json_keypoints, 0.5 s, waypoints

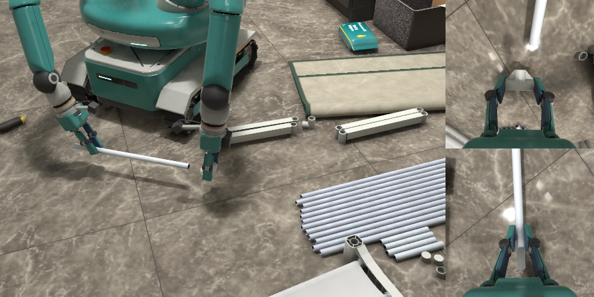R 493 76 83, -7 41 -91, 99 17 0, 15. L 443 435 94, 6 -10 -99, -97 -26 -3, 51. Camera 1306 990 984, -67 -40 -63, -48 88 -5
{"right": {"points": [501.8, 26.7, 191.6, 476.1, 73.4, 82.6, 510.5, 79.4, 82.7]}, "left": {"points": [436.0, 447.4, 212.8, 408.1, 425.6, 92.7, 477.1, 444.2, 94.5]}}

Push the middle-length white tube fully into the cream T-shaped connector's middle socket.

{"right": {"points": [501.9, 26.6, 191.6, 483.5, 74.7, 82.7, 503.2, 78.1, 82.7]}, "left": {"points": [433.7, 405.8, 218.5, 404.8, 394.0, 98.6, 465.5, 404.6, 98.7]}}
